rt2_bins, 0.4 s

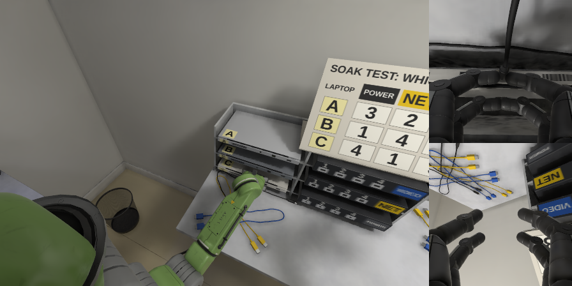R 514 -422 1106, 56 -37 -74, 55 83 0, 45, tips 18 -30 146, 18 31 146, -18 31 146, -18 -31 147. L 653 89 857, 74 0 -67, 0 100 0, 5, tips 17 13 131, 18 -8 130, -18 -4 128, -18 7 128. Base. Head 25 41. Camera 110 34 1523, 68 32 -66, 42 -91 0

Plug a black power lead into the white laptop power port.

0 128 128 128 128 128 128 165 128 128 128 128 128 128 128 128 128 128 128 128 128 128 128 128 128 128 236 128 142 136 128 109 141 128 113 138 128 143 138 128 128 128 128 128
